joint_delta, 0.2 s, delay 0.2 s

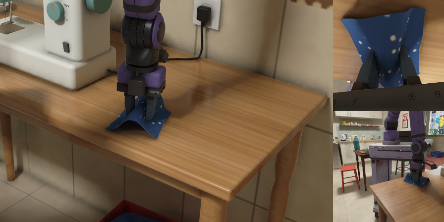R joints -28 57 6 114 -29 10 -5, 667 217 29, 0 0 -100, 91 -41 0, 35. Camera 497 -849 607, 19 86 -47, 98 -18 5

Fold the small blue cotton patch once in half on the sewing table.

R504491504504501506498480
